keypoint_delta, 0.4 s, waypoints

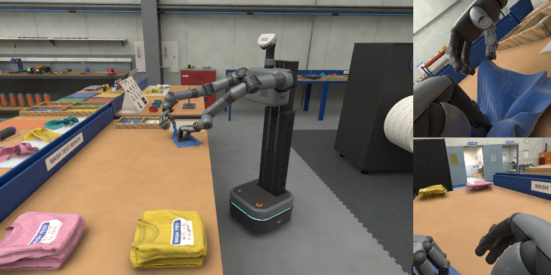R -235 518 1622, 49 71 -51, -58 -18 -79, 47, tips 17 14 124, 26 77 125, 6 77 125, -15 77 121. L -162 592 1561, -40 91 9, 89 41 -19, 0, tips 15 -47 121, 24 -51 125, 6 -52 125, -13 -48 121. Base. Camera 606, 0 35 94, 100 -1 0

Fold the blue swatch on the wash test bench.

R499500499493498490509503512t500508500i500493500m500493500r500493500 L500504499502500500502500500t507475486i498520491m500511494r500500500 B500500500
